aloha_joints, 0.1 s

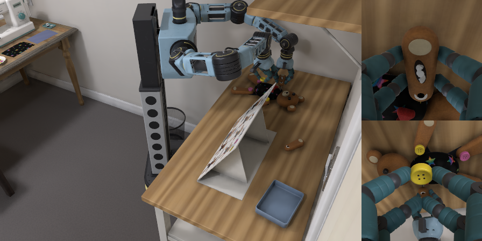R joints 125 52 -116 121 -76 64 106, 444 -129 187, 21 23 -95, -75 66 0, 17, tips 19 -17 130, 19 16 130, -19 6 127, -19 -6 127. L joints 95 5 -115 53 -71 74 27, 577 44 51, 0 0 -100, 95 -31 0, 28, tips 19 21 130, 19 -24 130, -19 -22 131, -19 20 130. Torso joints 650. Base. Camera 143 -1422 1032, -6 76 -65, 100 4 -5
[1.652, 0.082, -2.001, 0.926, -1.245, 1.284, 0.464, 0.25, 0.019, 0.021, 0.130, 0.019, -0.024, 0.130, -0.019, -0.022, 0.131, -0.019, 0.020, 0.130, 2.174, 0.902, -2.033, 2.109, -1.333, 1.112, 1.850, 0.15, 0.019, -0.017, 0.130, 0.019, 0.016, 0.130, -0.019, 0.006, 0.127, -0.019, -0.006, 0.127, 0.650, 0.000, 0.000, 0.000]

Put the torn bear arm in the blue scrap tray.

[1.658, 0.085, -1.999, 0.931, -1.243, 1.289, 0.466, 0.12, 0.019, 0.003, 0.123, 0.019, 0.006, 0.117, -0.019, 0.007, 0.118, -0.019, -0.005, 0.119, 2.174, 0.902, -2.033, 2.110, -1.333, 1.112, 1.850, 0.02, 0.019, -0.003, 0.125, 0.021, -0.005, 0.120, -0.019, -0.002, 0.123, -0.019, 0.002, 0.123, 0.650, 0.000, 0.000, 0.000]
